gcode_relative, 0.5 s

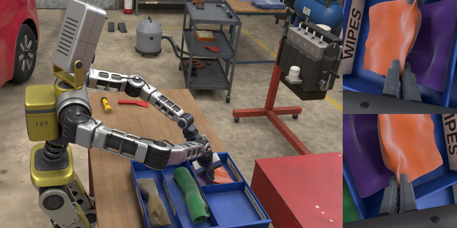R 610 -190 60, 39 17 -90, 92 -5 39, 4. L 617 -77 61, 38 -43 -82, -90 5 -44, 4. Base. Camera -9 -1439 1130, 27 83 -49, 96 -27 7

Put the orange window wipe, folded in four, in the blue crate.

T1 G91 G1 X-16.2 Y1.0 Z-15.1 A0.4 B3.3 C0.0 S2.6
T2 G91 G1 X-17.9 Y0.2 Z-15.8 A1.9 B3.3 C0.9 S2.0
